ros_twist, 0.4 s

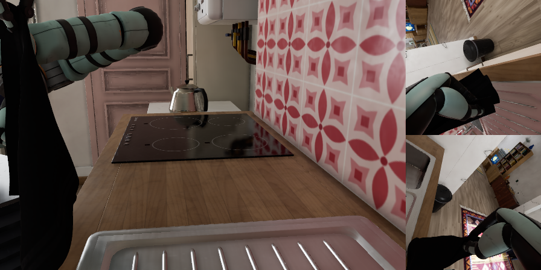R 526 -47 346, 0 0 -100, 14 -99 0, 0, tips 12 33 104, 14 44 105, 5 38 52. L 492 -8 165, 68 38 -63, -23 92 30, 0, tips 12 -34 105, 15 -42 105, 5 -38 53. Camera 955 -233 323, -60 75 -27, 78 62 0

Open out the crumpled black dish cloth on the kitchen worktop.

right_twist: {linear: {x: 0.000, y: 0.000, z: 0.000}, angular: {x: 0.00, y: 0.00, z: 0.00}}
right_gripper: {position: 0.000}
right_thumb: {thumb_x: 0.000, thumb_y: 0.000, thumb_z: 0.000}
right_index: {index_x: 0.000, index_y: 0.000, index_z: 0.000}
right_middle: {middle_x: 0.000, middle_y: 0.000, middle_z: 0.000}
left_twist: {linear: {x: 0.000, y: 0.000, z: 0.000}, angular: {x: 0.00, y: 0.00, z: 0.00}}
left_gripper: {position: 0.000}
left_thumb: {thumb_x: 0.000, thumb_y: 0.000, thumb_z: 0.000}
left_index: {index_x: 0.000, index_y: 0.000, index_z: 0.000}
left_middle: {middle_x: 0.000, middle_y: 0.000, middle_z: 0.000}
